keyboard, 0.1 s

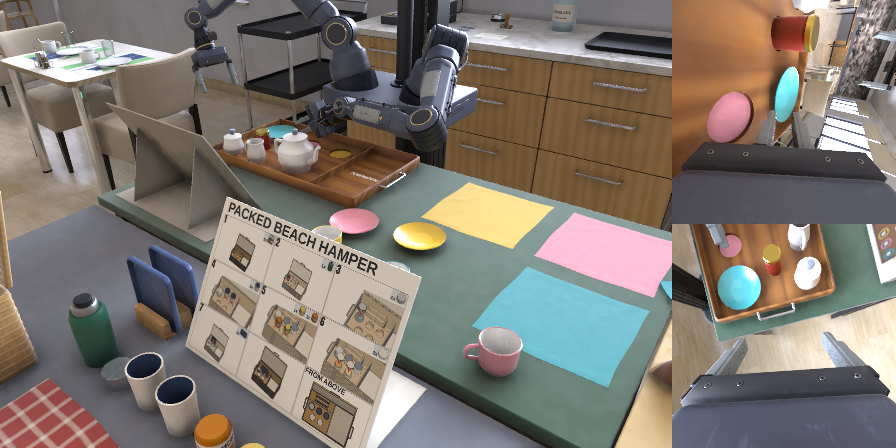R -413 527 1835, 28 90 -32, -76 0 -65, 109. L -137 642 1728, -69 45 57, -34 -89 29, 22. Base. Camera 711, -2 51 86, 100 3 0

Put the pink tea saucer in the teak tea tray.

L> d6 r3 s5
